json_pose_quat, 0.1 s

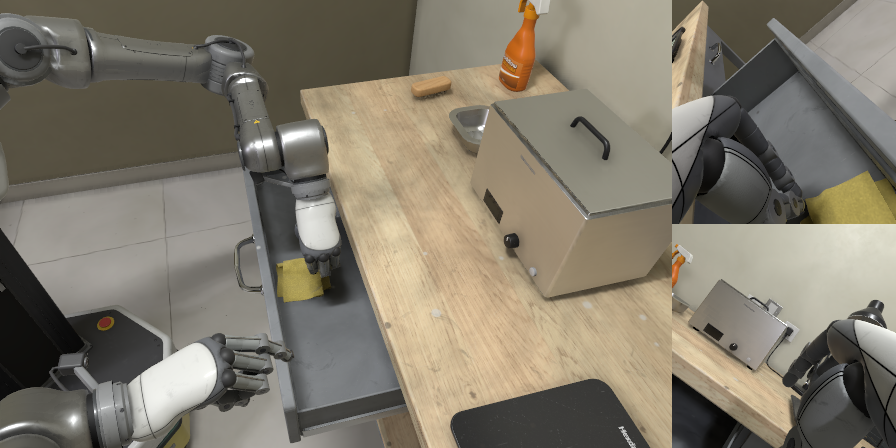R 690 67 957, 38 55 -74, 43 61 67, 43, tips 12 10 134, 16 91 136, 7 48 80, -11 43 71. L 591 332 799, 3 4 -100, -71 71 1, 0, tips 16 -35 134, 20 -43 131, 7 -48 68, -11 -46 60. Camera 906 -113 1494, -36 59 -72, 85 52 0
{"right": {"position": [0.690, 0.067, 0.957], "rotation": [0.105, 0.282, 0.890, 0.343], "gripper": 0.043, "thumb": [0.012, 0.010, 0.134], "index": [0.016, 0.091, 0.136], "middle": [0.007, 0.048, 0.080], "ring": [-0.011, 0.043, 0.071]}, "left": {"position": [0.591, 0.332, 0.799], "rotation": [0.020, -0.383, 0.924, 0.013], "gripper": 0.000, "thumb": [0.016, -0.035, 0.134], "index": [0.020, -0.043, 0.131], "middle": [0.007, -0.048, 0.068], "ring": [-0.011, -0.046, 0.060]}}

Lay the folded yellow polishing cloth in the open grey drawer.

{"right": {"thumb": [0.013, 0.010, 0.134], "index": [0.017, 0.091, 0.136], "middle": [0.007, 0.047, 0.080], "ring": [-0.011, 0.044, 0.071]}, "left": {"position": [0.585, 0.331, 0.796], "rotation": [0.017, -0.373, 0.928, 0.012], "thumb": [0.022, -0.066, 0.120], "index": [0.024, -0.027, 0.119], "middle": [0.007, -0.048, 0.070], "ring": [-0.011, -0.046, 0.061]}}
